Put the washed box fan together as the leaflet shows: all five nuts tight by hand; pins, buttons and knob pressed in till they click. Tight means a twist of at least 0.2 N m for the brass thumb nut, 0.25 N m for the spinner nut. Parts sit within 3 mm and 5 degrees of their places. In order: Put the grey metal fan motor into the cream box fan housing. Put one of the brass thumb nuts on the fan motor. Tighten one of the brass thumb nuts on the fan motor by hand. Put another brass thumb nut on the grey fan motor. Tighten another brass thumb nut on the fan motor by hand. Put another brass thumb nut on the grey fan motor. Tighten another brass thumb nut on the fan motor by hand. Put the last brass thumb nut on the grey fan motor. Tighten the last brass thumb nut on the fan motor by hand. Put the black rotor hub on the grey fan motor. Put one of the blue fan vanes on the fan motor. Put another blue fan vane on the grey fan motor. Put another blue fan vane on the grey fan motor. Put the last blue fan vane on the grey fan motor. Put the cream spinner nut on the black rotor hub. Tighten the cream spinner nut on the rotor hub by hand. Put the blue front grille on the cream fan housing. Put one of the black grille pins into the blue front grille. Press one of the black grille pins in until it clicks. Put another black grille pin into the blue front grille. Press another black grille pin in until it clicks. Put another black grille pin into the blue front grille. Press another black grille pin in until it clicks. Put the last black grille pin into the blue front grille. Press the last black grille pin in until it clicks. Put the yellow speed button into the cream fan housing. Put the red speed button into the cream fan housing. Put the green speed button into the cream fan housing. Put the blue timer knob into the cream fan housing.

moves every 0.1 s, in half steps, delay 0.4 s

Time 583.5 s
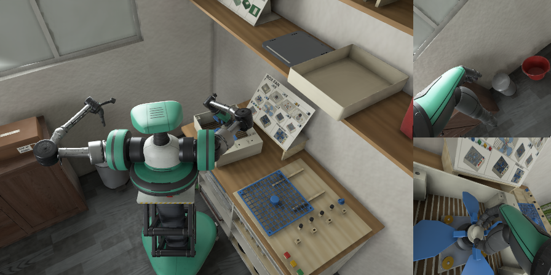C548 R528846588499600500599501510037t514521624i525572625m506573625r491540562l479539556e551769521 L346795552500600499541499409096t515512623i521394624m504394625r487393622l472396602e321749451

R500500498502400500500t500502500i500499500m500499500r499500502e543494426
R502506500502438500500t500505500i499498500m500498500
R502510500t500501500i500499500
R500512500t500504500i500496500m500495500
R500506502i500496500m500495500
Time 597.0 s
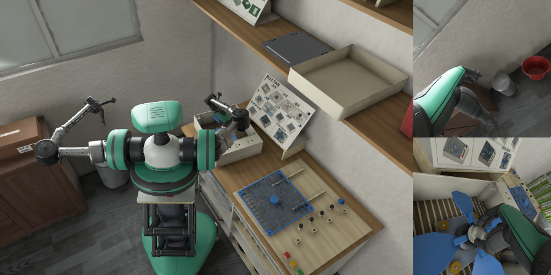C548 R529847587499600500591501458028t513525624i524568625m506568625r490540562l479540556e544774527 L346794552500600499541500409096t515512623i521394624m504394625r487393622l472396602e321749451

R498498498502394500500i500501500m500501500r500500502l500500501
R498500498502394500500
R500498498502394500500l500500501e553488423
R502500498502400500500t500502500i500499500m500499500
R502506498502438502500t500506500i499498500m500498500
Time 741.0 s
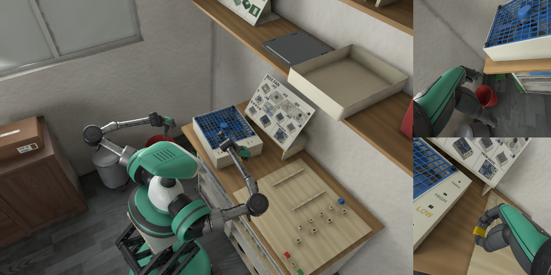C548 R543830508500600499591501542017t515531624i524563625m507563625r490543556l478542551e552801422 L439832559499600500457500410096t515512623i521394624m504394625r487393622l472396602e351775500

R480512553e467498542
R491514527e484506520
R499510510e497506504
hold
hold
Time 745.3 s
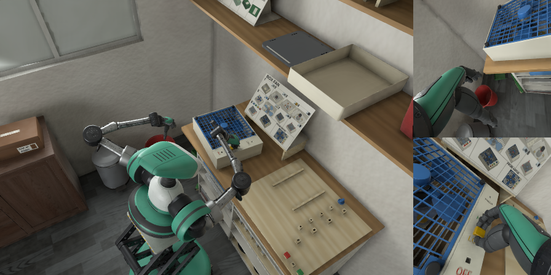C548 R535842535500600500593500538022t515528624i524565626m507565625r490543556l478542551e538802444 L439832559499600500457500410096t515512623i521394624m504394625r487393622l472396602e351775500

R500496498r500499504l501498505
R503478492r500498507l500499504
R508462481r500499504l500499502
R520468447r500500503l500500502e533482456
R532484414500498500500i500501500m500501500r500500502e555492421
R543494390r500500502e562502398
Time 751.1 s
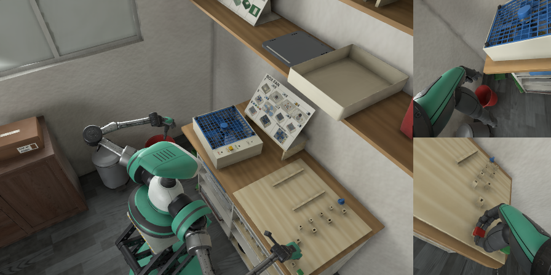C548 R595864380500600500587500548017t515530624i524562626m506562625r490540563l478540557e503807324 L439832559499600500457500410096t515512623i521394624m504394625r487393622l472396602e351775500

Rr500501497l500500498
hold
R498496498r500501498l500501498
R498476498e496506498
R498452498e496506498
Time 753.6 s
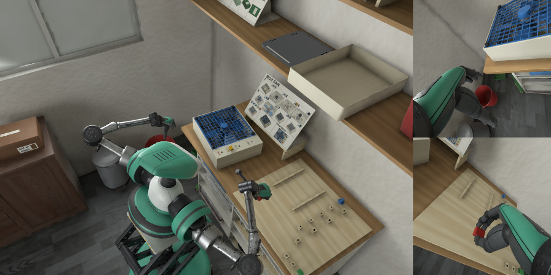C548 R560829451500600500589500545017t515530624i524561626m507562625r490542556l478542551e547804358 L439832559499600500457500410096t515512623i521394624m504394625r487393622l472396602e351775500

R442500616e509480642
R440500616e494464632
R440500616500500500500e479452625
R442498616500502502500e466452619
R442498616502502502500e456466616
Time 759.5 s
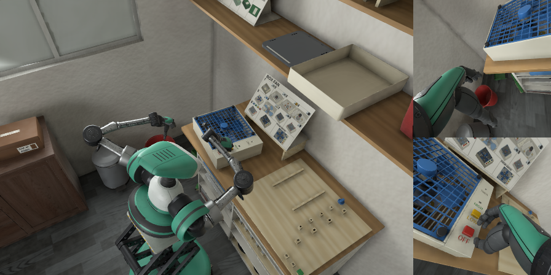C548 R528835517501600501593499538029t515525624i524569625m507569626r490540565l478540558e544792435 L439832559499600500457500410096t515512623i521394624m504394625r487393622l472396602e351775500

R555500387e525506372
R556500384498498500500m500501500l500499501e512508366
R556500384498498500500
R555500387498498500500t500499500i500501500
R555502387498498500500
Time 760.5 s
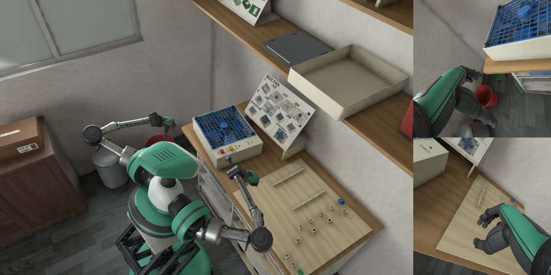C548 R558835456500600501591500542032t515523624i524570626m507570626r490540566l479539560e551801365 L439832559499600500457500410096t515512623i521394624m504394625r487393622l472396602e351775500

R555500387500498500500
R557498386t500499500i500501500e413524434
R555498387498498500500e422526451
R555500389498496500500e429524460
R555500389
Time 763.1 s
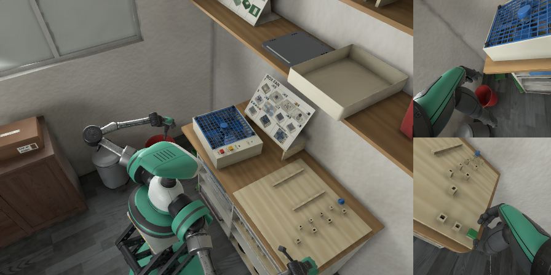C548 R606857360500600500587500549035t515522624i524572626m507572626r490540566l479539560e506815325 L439832559499600500457500410096t515512623i521394624m504394625r487393622l472396602e351775500

R498500500
hold
Rt500503500i500496500m500497500
Rt500505500i500494500m500494500
Ri500494500
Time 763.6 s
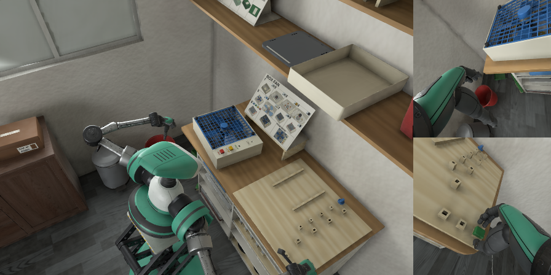C548 R607865360500600500587500549035t515522624i524572626m507572626r490540566l479539560e506815325 L439832559499600500457500410096t515512623i521394624m504394625r487393622l472396602e351775500

Rt500504500i499494500m500494500
Rt500504500i500494500m500494500
Rt500504500i500494500m500494500
Rt500504500i500499499m500499499
Rt500504499i499497499m500497498
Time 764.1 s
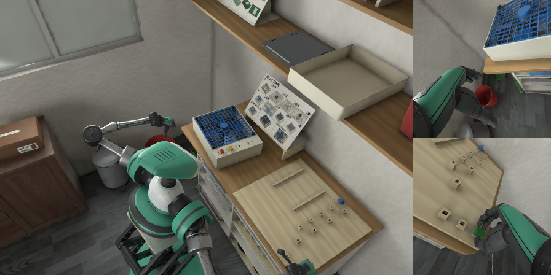C548 R607865360500600500587500549023t515527624i524565626m507565626r490540566l479539560e506815325 L439832559499600500457500410096t515512623i521394624m504394625r487393622l472396602e351775500

Rt501510497i499494498m499494497r500501498l501501498
R500500500t501516495i498490497m499491497r500500497
Rt501516495l501500497
Rt501516495i499490497m500491497r500500497l501500497
Ri499490497r500500497
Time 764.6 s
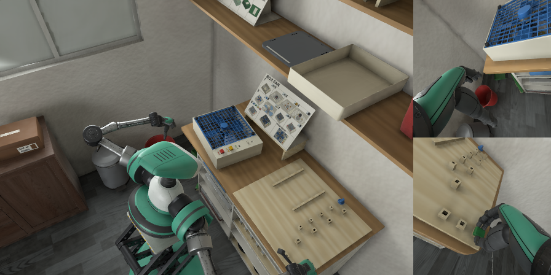C548 R607865360500600500587500549018t515529624i524562626m507563625r490540565l479539559e506815325 L439832559499600500457500410096t515512623i521394624m504394625r487393622l472396602e351775500

Rr500500497l500500498
Rr500501497l500500498
hold
Rr500501497l500501498
R500496500
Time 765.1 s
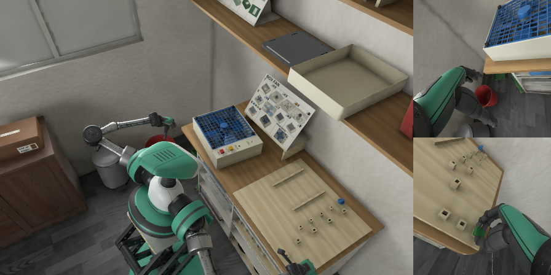C548 R607865360500600500587500549017t515530624i524562625m507562626r490540561l479539555e506815325 L439832559499600500457500410096t515512623i521394624m504394625r487393622l472396602e351775500

R498476500
R498454500r500501499l500501499
R498430500
R498414502500498500500
R495408509t502517495i498491497r499501499l500501499e510496503
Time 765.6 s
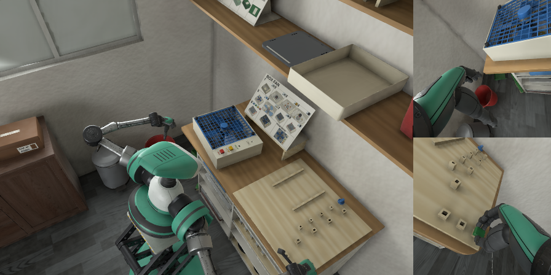C548 R607863360500600500587500549017t515530624i524561625m507562626r490541557l478540552e506815325 L439832559499600500457500410096t515512623i521394624m504394625r487393622l472396602e351775500

R492408519500500500500e519498506
R487414542
R478426567500502500500
R471450590
R465472607
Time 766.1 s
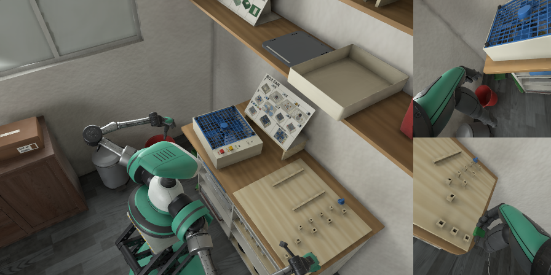C548 R606841362500600500587499549017t515529624i523561625m507562625r490542556l478542551e508813325 L439832559499600500457500410096t515512623i521394624m504394625r487393622l472396602e351775500

R464488617500502502500e525494509
R462496621e538496516
R462500621500502500500
R462498621
R460502622500502500500
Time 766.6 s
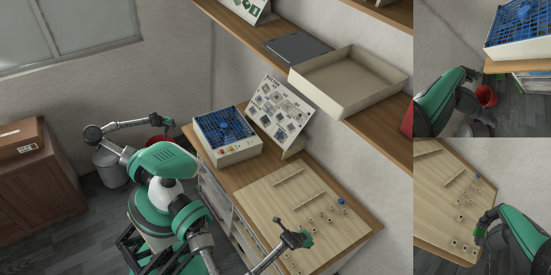C548 R597829390500600500588500547017t515529624i523561625m507562625r489543556l478542551e514810328 L439832559499600500457500410096t515512623i521394624m504394625r487393622l472396602e351775500

R460500622
R460500622502502502500
R462498621502502502500
R462498621
R460498622502502500500
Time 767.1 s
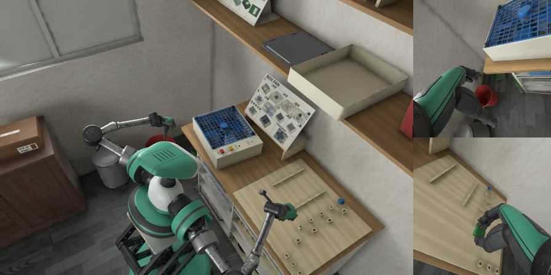C548 R586829423501600500589500546017t515529624i523561625m507562625r489543556l478542551e528806336 L439832559499600500457500410096t515512623i521394624m504394625r487393622l472396602e351775500

R460500622e566476599
R462500621500502500500
R462498621
R460500622502502500500
R460498622502502500500e527480622
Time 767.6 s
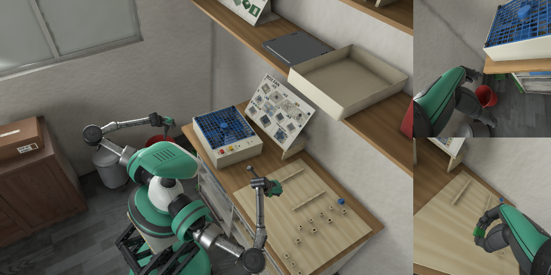C548 R576829452500600500590500544017t515529624i523561625m507561625r489543556l478542551e548801358 L439832559499600500457500410096t515512623i521394624m504394625r487393622l472396602e351775500

R460498622e515478623
R460498620500502500500e503480625
R460500620e493486622
R460498622502502500500e481488623
R460500622e470494620
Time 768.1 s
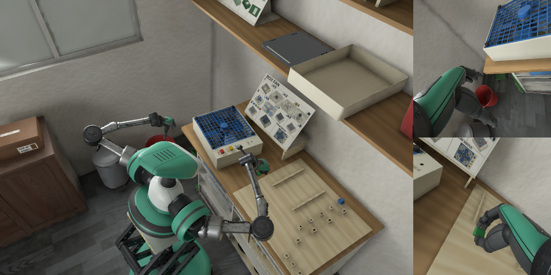C548 R566829485500600500590500543017t515529624i523561625m507561625r489543556l478542551e557796391 L439832559499600500457500410096t515512623i521394624m504394625r487393622l472396602e351775500

R460500622e458492618
R462500619502502500500e446492615
R465498609
R469502596i499492498r500501500
R480510569
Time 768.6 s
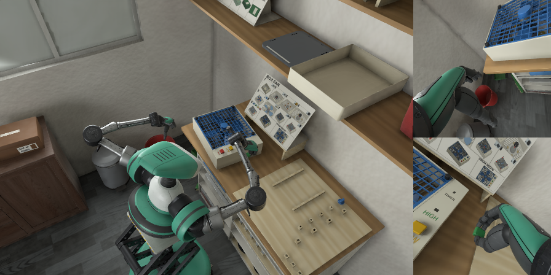C548 R554829521500600500591500541017t515529624i523561625m507561625r489543556l478542551e550793425 L439832559499600500457500410096t515512623i521394624m504394625r487393622l472396602e351775500

R489516542
R498512518
hold
hold
R500498498500502500500
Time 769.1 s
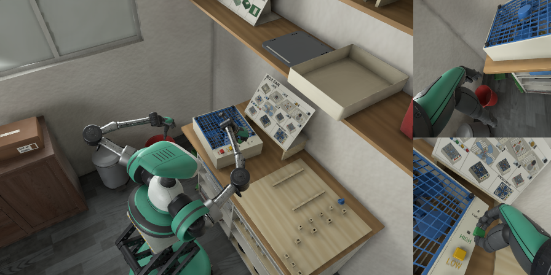C548 R547831540500600500592500540017t515529624i524561626m507562626r490543556l478542551e535793445 L439832559499600500457500410096t515512623i521394624m504394625r487393622l472396602e351775500

hold
hold
R504512500
R506524501500502500500
R508528501
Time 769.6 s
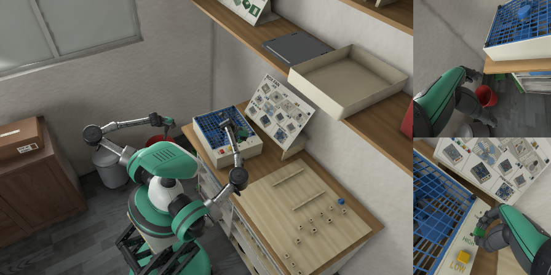C548 R548831540500600500592500540017t515529624i524561626m507562626r490543556l478542551e535794446 L439832559499600500457500410096t515512623i521394624m504394625r487393622l472396602e351775500

R506524503500502500500
hold
R500504500
hold
hold
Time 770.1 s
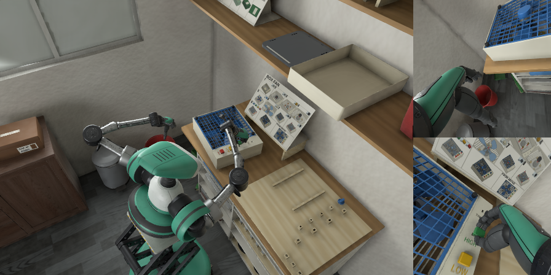C548 R549837541500600500592500538017t515529624i524561626m507562626r490543556l478542551e535796446 L439832559499600500457500410096t515512623i521394624m504394625r487393622l472396602e351775500

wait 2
R500502500500502500500
R500504500
R498504500
R500504500
R500504500
R500504498
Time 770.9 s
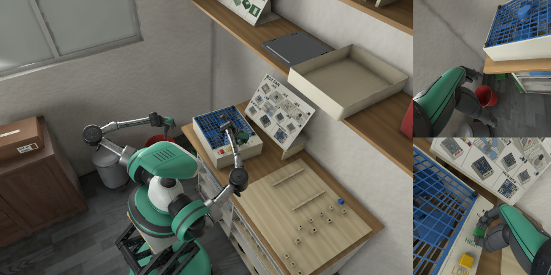C548 R549837541500600500593500537017t515529624i524561626m507562626r490543556l478542551e535797446 L439832559499600500457500410096t515512623i521394624m504394625r487393622l472396602e351775500

R500504498
R500506500
R500506500
R500506500
R500506500
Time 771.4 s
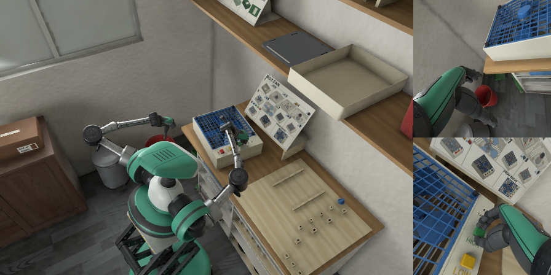C548 R549839541500600500593500537017t515529624i524561626m507562626r490543556l478542551e535798446 L439832559499600500457500410096t515512623i521394624m504394625r487393622l472396602e351775500

R500506500
R500506500
R500506500
R500504500
R500504500
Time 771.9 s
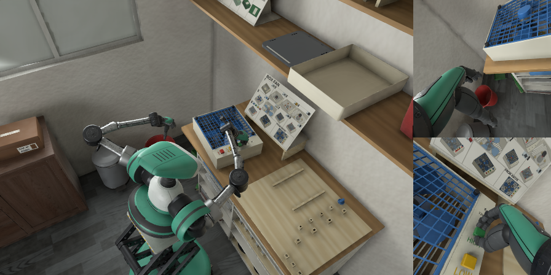C548 R549841541500600500593500537017t515529624i524561626m507562625r490543556l478542551e536799446 L439832559499600500457500410096t515512623i521394624m504394625r487393622l472396602e351775500

Re500494500
hold
hold
hold
R500500500t501509498i500496499m499496499
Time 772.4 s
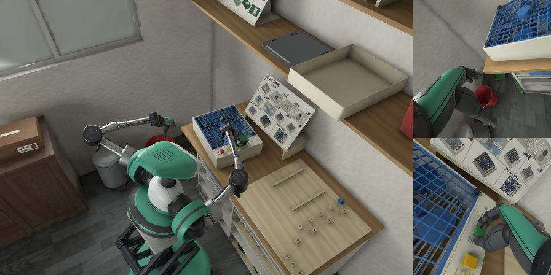C548 R549841541500600500593500537017t515529624i524561626m507561625r490543556l478542551e536798446 L439832559499600500457500410096t515512623i521394624m504394625r487393622l472396602e351775500

R500498500t500501500i500500501m500499500
Rt500499500i500501500m500501500
Rt500499500i500501500m500502500
Rt500498499i500502499m500502499
Rt500498500i500503500m500503500
Rt500496500i500504500m500504500
Rt500498500i500505500m500504500r500499502l500499501
R500494500t501500500r500498506l501497503
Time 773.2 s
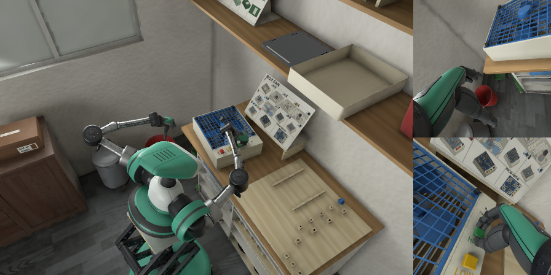C548 R549841541500600500593500537022t515527624i524563626m507564626r490543556l478542551e536798446 L439832559499600500457500410096t515512623i521394624m504394625r487393622l472396602e351775500

R500478498i500501499r500499504l501498506
R501460494500502500500i500501500r501497504l501499504
R515450476r500498504
R530454452500502500500t500499500m500502500l500500502
R549470424500504500500i500501500r500500502
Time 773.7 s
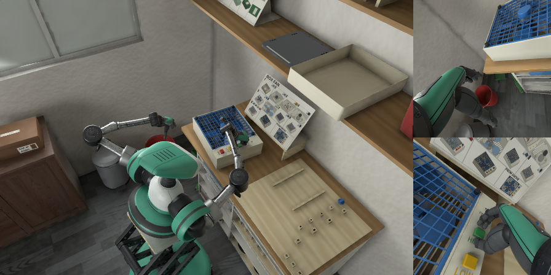C548 R549840541500600500593500537029t515525624i524569626m507568625r490541560l478540554e536797446 L439832559499600500457500410096t515512623i521394624m504394625r487393622l472396602e351775500

R561490404500506500500t500498500i500502500m500502500r500500502l500500502e560494412
R566498395500506500500r500501502e557496402
R564500396498506500500t500497500i500502500m500502500l501500501e546502402
R564500396498508500500l501500501e538508401
R566500395498508500500t500498500i500502500m500502500e530508400
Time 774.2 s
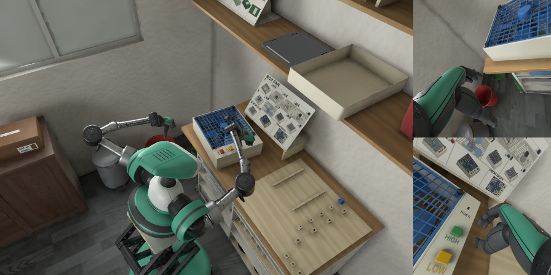C548 R559831526501600501594499534031t515524624i524570626m507570625r490539565l478540558e546794432 L439832559499600500457500410096t515512623i521394624m504394625r487393622l472396602e351775500

R566500395498506500500e522508401
R564498396498506500500t500498501i500502500m500502500e514508400
R564500396498506500500t500498501e507508405
R564498398500506500500t500498500i500501500m500502500e501512409
R559498406500506500500i500501500e494508418
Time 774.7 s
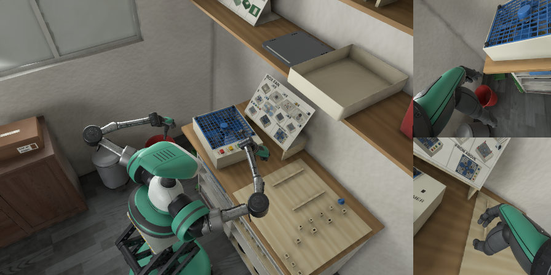C548 R578831495501600501596499528037t515521624i524573626m507573626r490540566l479540559e556795406 L439832559499600500457500410096t515512623i521394624m504394625r487393622l472396602e351775500

R550502417
R539498437498504500500t500499500
R525502457
R514498480
hold
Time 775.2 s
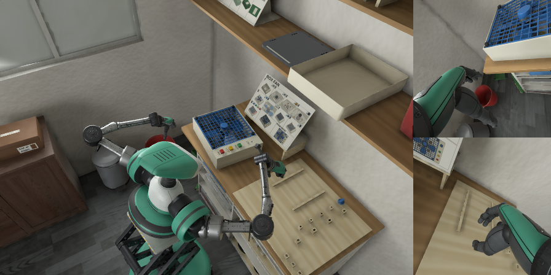C548 R593830472501600501597499524041t515519624i524575626m507575626r490540566l479540559e556797382 L439832559499600500457500410096t515512623i521394624m504394625r487393622l472396602e351774500

R500500500
hold
B500499501
B501493508
B502481521
B504467536
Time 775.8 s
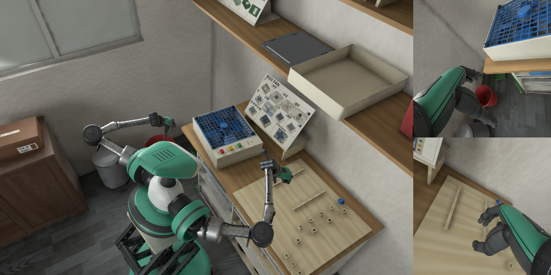C548 R596831466500600500597500523042t515518625i524575626m507575626r490540566l479540559e555799378 L439832559499600500457500410096t515512623i521394624m504394625r487393622l472396602e351775500

B507456548
B509447558
B510441565
B511439569
B511440568
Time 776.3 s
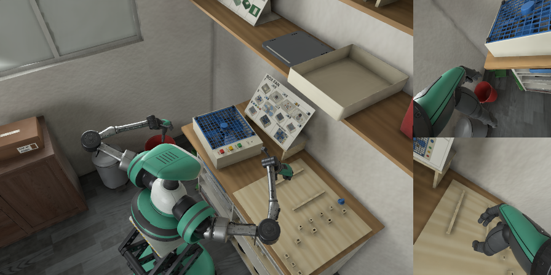C548 R602831475501600500594499534042t515518625i524575626m507575626r490540566l479540559e569798382 L434832548499600500468500405096t515512623i521394624m504394625r487393622l472396602e354775483

B510444563
B508452554
B506462542
B503475528
B501488513
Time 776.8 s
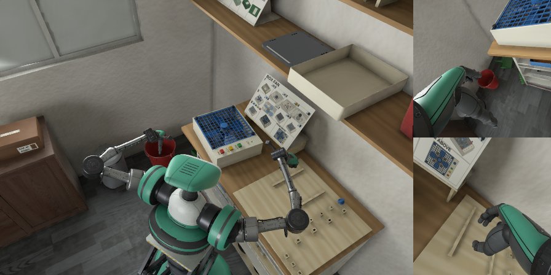C548 R609831494500600500584500554042t515518625i524575626m507575626r490540566l479540559e600799397 L430832528499600500489500401096t515512623i521394624m504394625r487393622l472396602e367775443

hold
hold
hold
hold
R521500487
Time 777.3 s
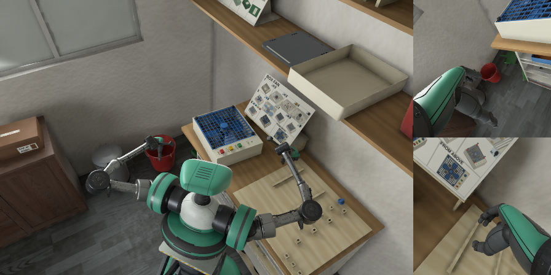C548 R611831501500600500579500561042t515518625i524575626m507575626r490540566l479540559e611798404 L429832520499600500498500400096t515512623i521394624m504394625r487393622l472396602e374775429

R539498475500502500500
R561496458500504500500
R580496446500506500500
R595496438500506500500
R603496435500506500500
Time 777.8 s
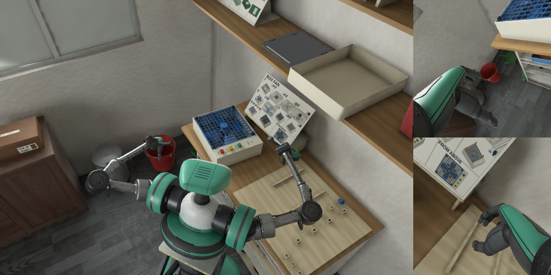C548 R616831498501600500580500561042t515518625i524575626m507575626r490540566l479540559e611799401 L429832520499600500498500400096t515512623i521394624m504394625r487393622l472396602e374775430

R605496435500506500500e499502444
R603496433500506500500
R603494433500506500500
R603496433500506500500
R603496433500508500500
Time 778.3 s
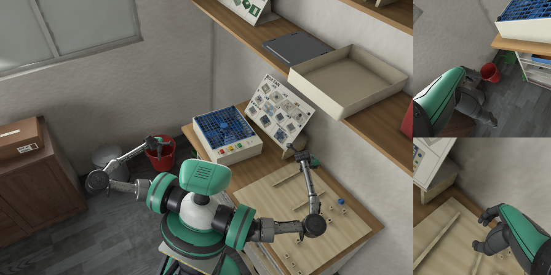C548 R643830481500600500583500556042t515518625i524575626m507575626r490540566l479540559e612801386 L429832520499600500498500400096t515512623i521394624m504394625r487393622l472396602e374775430

R601500435500508500500
R597512438502506498500
R590528443502506498500
R573550453
R554572467500504500500
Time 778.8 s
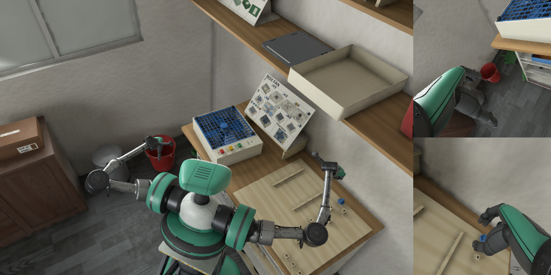C548 R668829465499600500586501551042t515518625i524575626m507575626r490540566l479540559e612803379 L429832520499600500498500400096t515512623i521394624m504394625r487393622l472396602e374774430

R532584482
R515584492
R506568497
R500548500
R498524500
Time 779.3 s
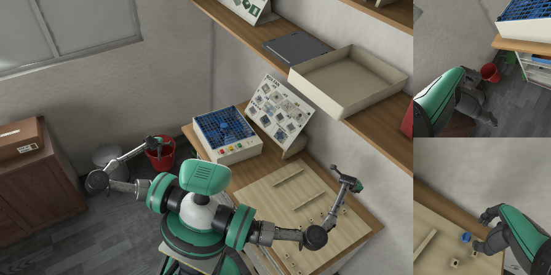C548 R686846454499600500588501548042t515518625i524575626m507576626r490540566l479540559e612806377 L429832520499600500498500400096t515512623i521394624m504394625r487393622l472396602e374774430

hold
hold
hold
R500500500
hold
